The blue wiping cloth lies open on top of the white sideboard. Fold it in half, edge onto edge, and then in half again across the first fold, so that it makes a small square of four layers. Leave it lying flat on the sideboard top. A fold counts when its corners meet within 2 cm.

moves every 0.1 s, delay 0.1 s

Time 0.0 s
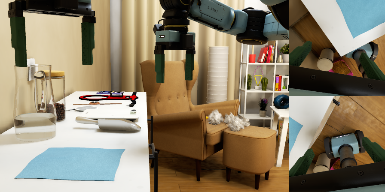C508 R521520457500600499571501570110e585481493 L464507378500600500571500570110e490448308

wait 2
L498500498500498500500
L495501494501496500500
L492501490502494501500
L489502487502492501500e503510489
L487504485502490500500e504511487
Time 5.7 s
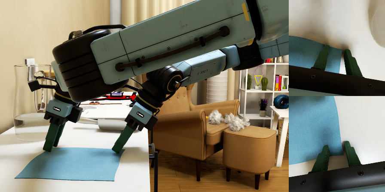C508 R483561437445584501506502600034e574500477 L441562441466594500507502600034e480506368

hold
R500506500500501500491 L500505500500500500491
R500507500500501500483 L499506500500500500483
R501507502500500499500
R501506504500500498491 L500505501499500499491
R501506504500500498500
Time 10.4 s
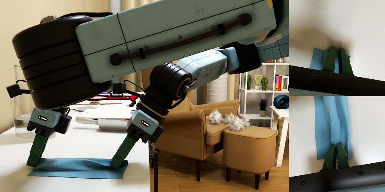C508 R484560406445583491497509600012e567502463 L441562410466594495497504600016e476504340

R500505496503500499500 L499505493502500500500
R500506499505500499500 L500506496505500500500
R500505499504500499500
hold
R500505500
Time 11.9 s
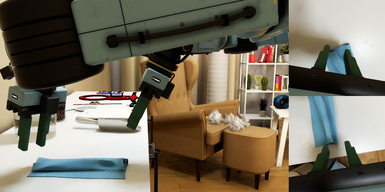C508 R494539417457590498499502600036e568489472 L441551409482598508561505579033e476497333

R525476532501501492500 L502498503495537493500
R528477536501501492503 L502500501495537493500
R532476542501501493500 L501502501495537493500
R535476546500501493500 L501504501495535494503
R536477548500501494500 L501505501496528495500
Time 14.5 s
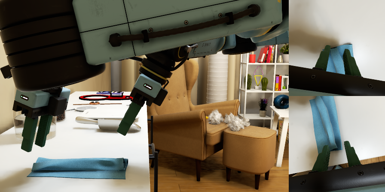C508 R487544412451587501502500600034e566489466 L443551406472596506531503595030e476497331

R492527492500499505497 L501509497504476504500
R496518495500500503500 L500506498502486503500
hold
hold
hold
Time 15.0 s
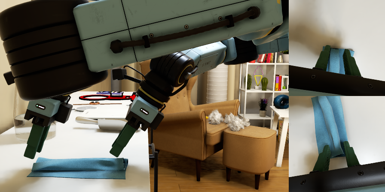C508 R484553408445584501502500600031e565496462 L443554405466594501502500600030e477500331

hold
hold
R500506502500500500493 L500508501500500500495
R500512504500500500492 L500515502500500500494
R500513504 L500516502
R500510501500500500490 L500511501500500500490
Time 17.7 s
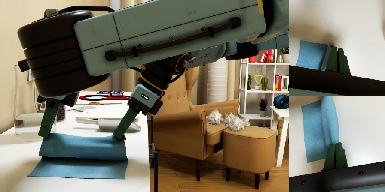C508 R485547422445584501502500600002e569493471 L443549424466594501502500600002e475501348

R501500504 L501500506e499496506
R500495483 L500494483e497494483
R500496468 L499495468e498496469
R501501465 L500502465e500498465
R502509466 L500510466
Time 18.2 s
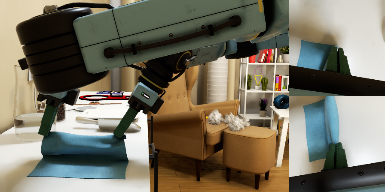C508 R485547417446584501502500600002e568492471 L443548420466594501502499600002e475500348

R502516469 L500517469
R501521475 L500521475
R501521482 L500521482
R501513491 L500513491
hold
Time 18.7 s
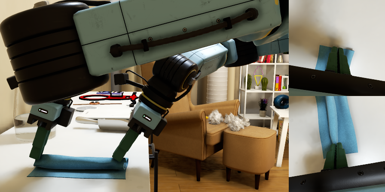C508 R486556404446584501502500600002e564497459 L443557407466594501502500600002e477501333

R500501500 L500500500
hold
R500500499 L500500499501500500500
R500500495499500500500 L500500494506500500500
R500500490498500500500 L500501488511500500500
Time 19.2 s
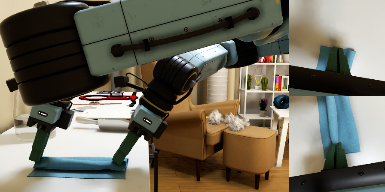C508 R486556403446584501502500600002e564498459 L443557406466594503502498600002e477501332

R500503487497500500500 L499503486514500500500
R500505488496500500500 L499504487513500499500
R500505493496500500500 L500504492510500499500
R500503495497500500513 L500503495506500500513
R500502495497500500500 L500502495499500500500
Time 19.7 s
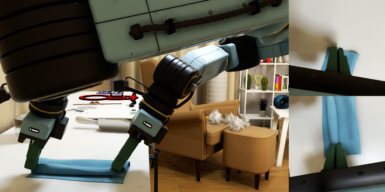C508 R486558398446584496502506600004e564500456 L443559400467591523502477597006e481498316

R500501493496500500523 L500501493494500500522
R500500493496500500500 L500500493491500500500
R500498493497500500500 L500498493491500500500
R499493494498500500500 L500493494492500500500
R499487497 L500488497494500500500
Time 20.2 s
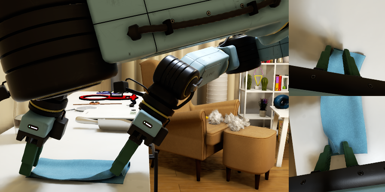C508 R486558394446583491502512599027e564501456 L443559397466594511502489599028e480498318

R500484504501500500500 L500485505494500500500
R501485513504500500484 L500485514493500500484
R501492523505500500500e503494513 L501492523492500500500
R500499528505500500485e506499516 L501499528492500500481
R500504523 L501504523494500501500
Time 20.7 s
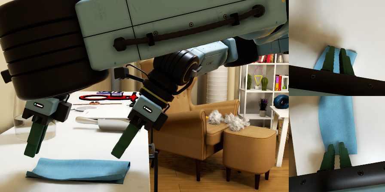C508 R486552401445584495502507600005e564497459 L443553403466594499502502600006e477499328

R500506514 L500506513
L500504504500500500500
hold
R500500500 L500500501
hold
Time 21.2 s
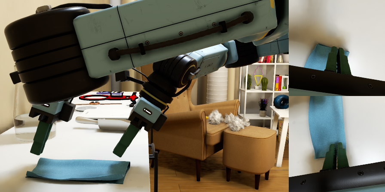C508 R486553406446584497502505600004e566498463 L443554408466594496502505600004e476501337

R500500497499500500500 L500501498
R501502484495503500500 L500502491500503500500
R501504471492505501500 L501504484500505500500
R501508476494504501500 L501508486500504500500
R500512490 L500512494
R500515500 L499516499
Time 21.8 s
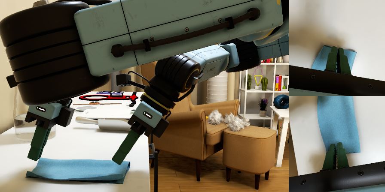C508 R486555397445583493507513599004e565501458 L444556403466594498507505600004e477501332

R500515500 L500516500
R500510497 L500510497
R500504495500500500512 L500504495500500500513
R500504494 L500504493
R500504494500500499519 L500504493500500500523
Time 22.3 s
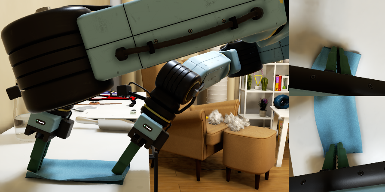C508 R486560396444583492507514599011e565503456 L444562402466594498507505600007e478503330

R500505496501500499500 L500505495503500499500
L499506497505500499500
R500505500501500499500
hold
R499505501
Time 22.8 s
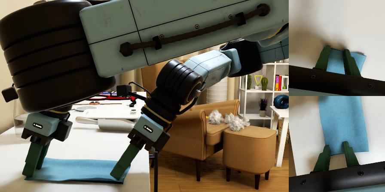C508 R486560394444583494507512599030e564503454 L444562401466594503507499600030e479502326

hold
R500502502 L500503498500501499500
R503487507500500498500 L500492499499506498500e498492499
R507470513500500496500 L500480501497513497500
R512461519501499495500 L501476505496524496500
R516464525501498493503 L502480506495533494500
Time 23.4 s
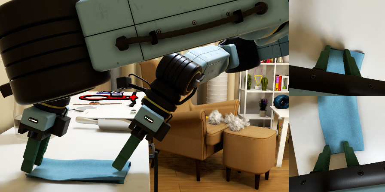C508 R488552398447585494507511599030e564497460 L444557401469595505521502598030e478498325

R517470529501498492500e508481527 L501486506494537493500
R519474532502498492504e510486526 L501491506494538493503
R521475535502498492500 L502495505494538493500
R523476538502498492503 L502496505494538494503
R525477543502498492500 L502498505494538494500
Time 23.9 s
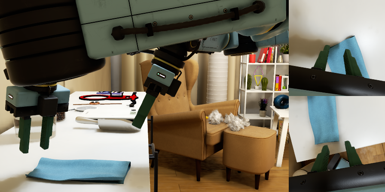C508 R497537412458591495505508600036e569489472 L444551403486598510574504567033e477496327

R528478549502498492503 L502500504494537494500
R531478554502499493500 L502503503494534494500
R532479556502499493500 L501504502495531494500
R531482555501499494500 L501505501496525496503
R528485550501499495500 L501506500497518497500
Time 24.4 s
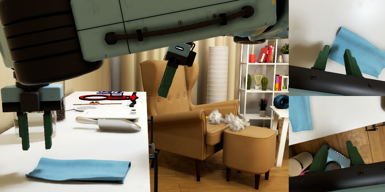C508 R512525439470595497502504600042e583481491 L445551405502600503600497507034e475496335

R518491531 L500504499498510499500e499497504
R507496511500500499500 L500501500
L499500500500500500500
hold
hold
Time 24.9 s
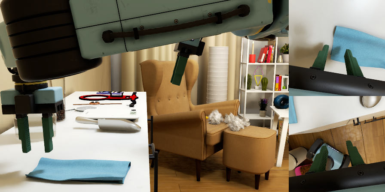C508 R520521452474596497502503600042e594478499 L445553405505600500599495490037e475496338

L502515501500501500500
L503530502
L503531502500501500500
L501522501
L500511500
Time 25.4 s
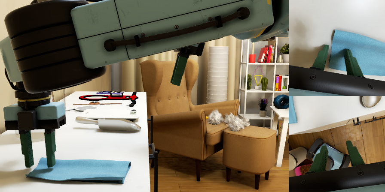C508 R520521452474597497502503600042e593478499 L446563406505600499599495488036e475500339

L500509500
hold
hold
L500509500500500498491
L500509500500500497482
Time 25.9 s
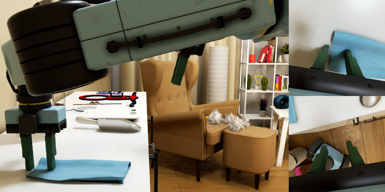C508 R521521452474596497502503600042e593478499 L446563406504600500599496488036e475500339

L501509500500500496500
L505508500499500495490
L505507500499500496490
L505507500499501496492
L504506499500501497493
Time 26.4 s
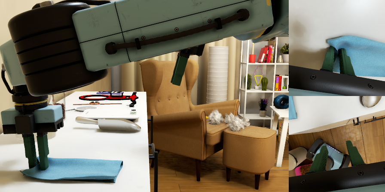C508 R520521452474596497502503600042e593478499 L445563406508600500599492489013e475500341

L503505499500500498495
hold
hold
hold
L505491498499500501500
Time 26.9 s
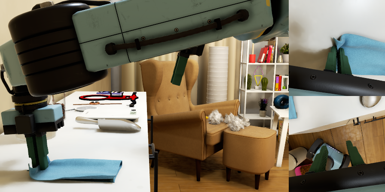C508 R520521452474596497502503600042e593478499 L446563406510599500599490488005e475500341

L510476498500500504500
L516466498501499509500
L524467497501499513500
L531474496501499514500
L536482496501499514500
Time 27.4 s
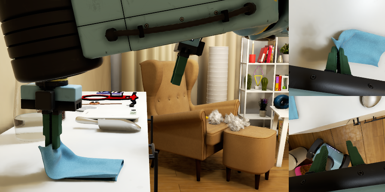C508 R520521452474596497502503600042e593478499 L457548405492600501599508490004e476495331

L538490495501499513500
L535497496501500512500
L522500497501500507500
hold
hold
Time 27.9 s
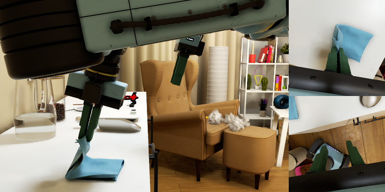C508 R520521452474596497502503600042e593478499 L471546403475597503596525491003e476494327

hold
L500500501
L502501501500500501500
L511507500500500505500
L521514500500500508500e500507507
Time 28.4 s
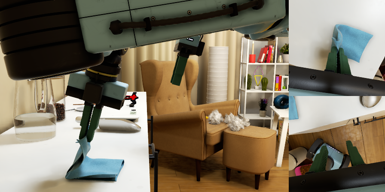C508 R520521452474596497502503600042e593478499 L471546403474597503596526491003e476495327

L521521501500499509500e500511509
L515525501501499507500e501512507
L509525501
L504520501500500501500
L501511500
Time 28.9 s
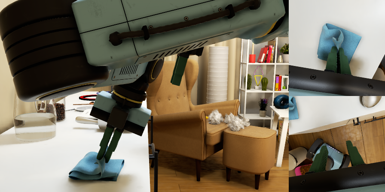C508 R520521452474596497502503600042e593479499 L480558404463593504593537492003e477500330

hold
hold
L504498500
L507496499
L508497499
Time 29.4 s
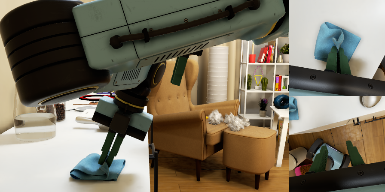C508 R520521452474596497502503600042e593478499 L481559404463593504593537492003e477501331

L506500499
L505502500
L503502500500500500510
L504501500500500496500
L506500499499500493522
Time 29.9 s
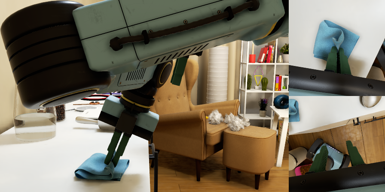C508 R520521452474596497502503600042e593479499 L484559403464593504593536492003e477502332

L507498499499500492500
L507496499500500493526
L505492500500500494500
L502487500499501494528
L498482498499501493500
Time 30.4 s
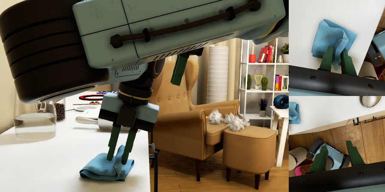C508 R520521452474596497502503600042e593479499 L487555403477597502597523491032e477500330

L494480495499501492519
L489486492499501490500
L484493491499501488517
L478499489499501489500
L477503488499501491500
